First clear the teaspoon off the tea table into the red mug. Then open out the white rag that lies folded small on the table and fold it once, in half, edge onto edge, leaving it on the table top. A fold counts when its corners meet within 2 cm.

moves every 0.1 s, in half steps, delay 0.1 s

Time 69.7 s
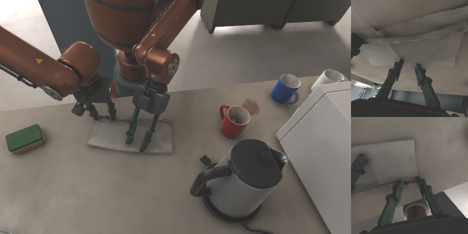C554 R448653358499599514400500496045e371553367 L479653333472581448588500453040e525572449

hold
hold
R501494493496502499500
R501490483490504500500e492514507
R504494473487506500500e491524505
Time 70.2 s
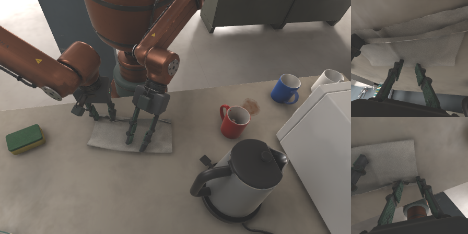C554 R448652357500599511400500497045e370553368 L479653333472581448588500453040e525572449

R506500467484506500500
R508506461484506500500
R509506463484506500500
R506504474
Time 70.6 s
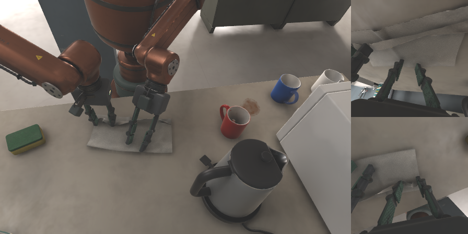C554 R449653350500600502400500501045e370555367 L479653333472581448588500453040e525572449

hold
hold
hold
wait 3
R501488498
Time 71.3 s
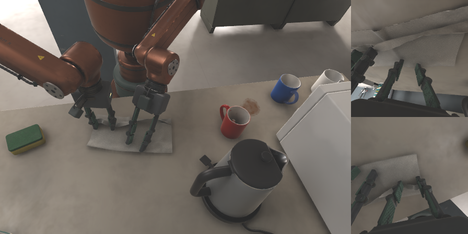C554 R449653349500600500400500501045e371555367 L479653333472581448588500453040e525572449

R501478496
R500480487
R496490479
R496500473
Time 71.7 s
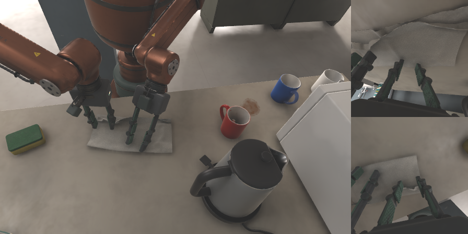C554 R449650347500600500400500501045e370555368 L479653333472581448588500453040e525572449

R497506475
R498514483
R499520492
R498518499
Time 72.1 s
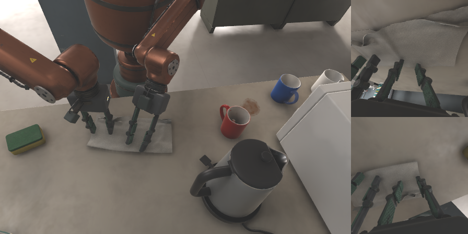C554 R449651343500600500400500501045e371555367 L479653333472581448588500453040e525572449

hold
hold
hold
R498500512500502500475
R500500523
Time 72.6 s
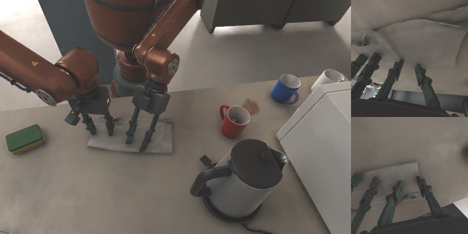C554 R448653343500600500400500501045e371555367 L479653333472581448588500453040e525572449

R498502532
R498502534
R498500534
R498496534
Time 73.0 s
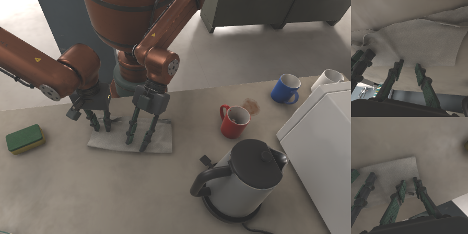C554 R448653348500600500400500502021e370556368 L479653333472581448588500453040e525572449

R497494533
R495494535
R495496535
R494502533
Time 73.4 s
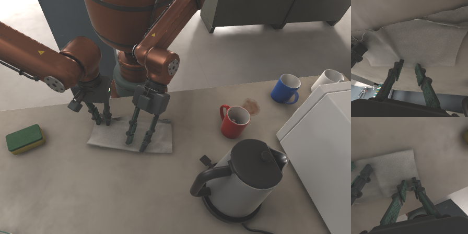C554 R447653354500600500400500502020e367557370 L479653333472581448588500453040e525572449

R494506533
R493506531e487512510
R493504528e488522511
R497502523e487522510
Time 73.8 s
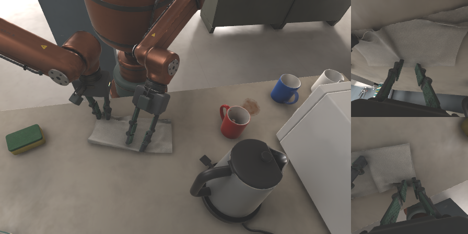C554 R446653360500600500400500502020e365558371 L479653333472581448588500453040e525572449

R498502516e492516507
Re498512503
hold
hold
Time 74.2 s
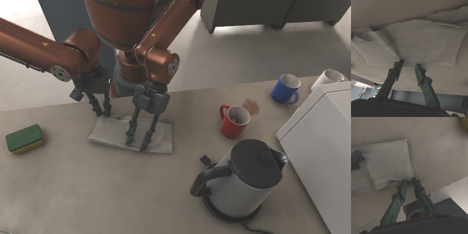C554 R446653363500600500400500502020e363561373 L479653333472581448588500453040e525572449

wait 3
R500504500
R500506500
R495506496
R491504493
R484504488
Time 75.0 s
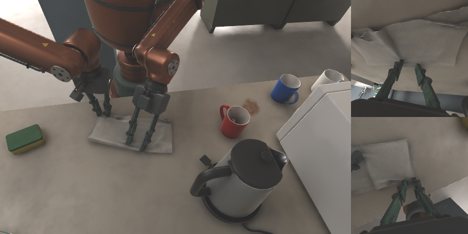C554 R446654363500600500400500502020e363562373 L479653333472581448588500453040e525572449

R483504486
R483504486499500502500
R484504488
R490504490
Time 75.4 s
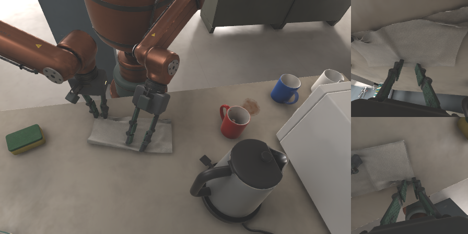C554 R443654360500600500400500502020e360563376 L479653333472581448588500453040e525572449

hold
hold
hold
R498490499
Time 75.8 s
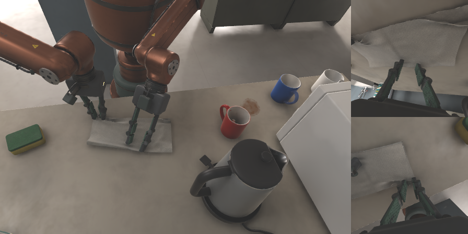C554 R442654359500600500400500502020e360563376 L479653333472581448588500453040e525572449

R498474499e494512508
R500462490e488522511
R503460480e496520505
R505462465e504502495
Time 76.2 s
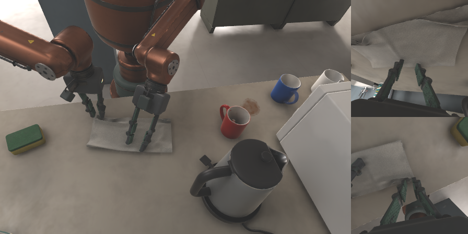C554 R442649359500600500400500502020e359565377 L479653333472581448588500453040e525572449

R504468460
R504478470
R502488484
hold
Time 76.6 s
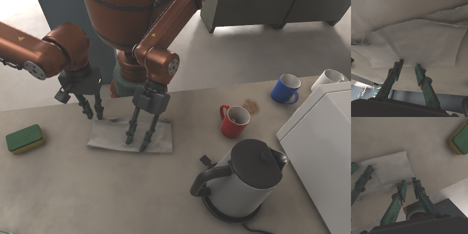C554 R442644353500600500400500502020e360565376 L479653333472581448588500453040e525572449

hold
hold
R509520502500498500488
R516538502500496500500
R516542505
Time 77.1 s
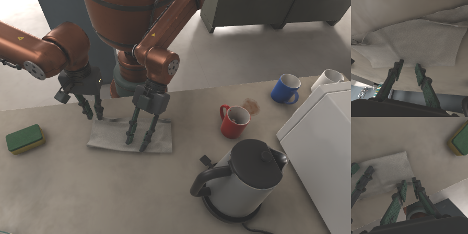C554 R443644352500600500400500502020e360565376 L479653333473581448588500453040e525572449

R508532509
R499520520
R498512529
R498510532
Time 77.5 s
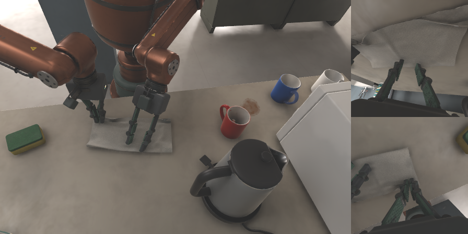C554 R445651354499600500400499500006e362565374 L479653333472581448588500453040e525572449

R498512529
R498514522
R497512513
R493508505
